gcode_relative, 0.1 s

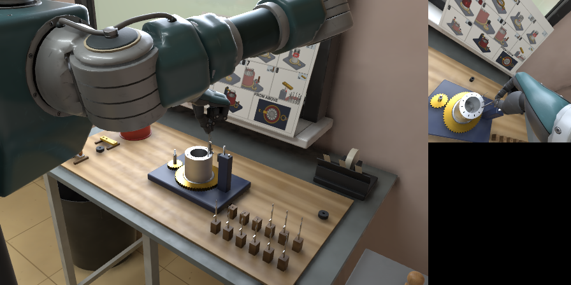R 507 -61 200, 12 -5 -99, 94 -32 13, 0, tips 15 41 124, 16 53 126, 6 45 63, -10 42 56, -22 42 51. Base. Camera -275 -455 636, 79 38 -48, 45 -89 4

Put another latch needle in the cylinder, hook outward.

G91 G1 X-0.2 Y-0.7 Z-1.3
